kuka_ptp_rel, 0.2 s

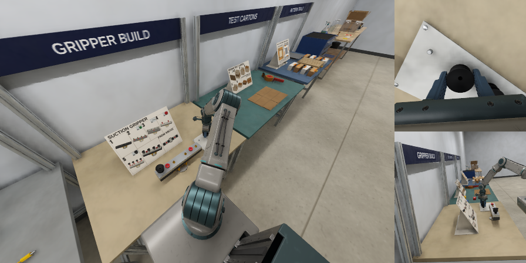R joints 62 63 23 82 -32 41 -66, 465 -432 40, 0 0 -100, 65 -76 0, 46. Torso joints 614. Base. Camera -17 96 826, 51 -46 -73, -67 -74 0

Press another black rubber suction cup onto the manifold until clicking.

PTP_REL {A1 -0.06, A2 -2.78, A3 0.39, A4 2.48, A5 0.60, A6 0.32, A7 0.67}
GRIP(36.5)
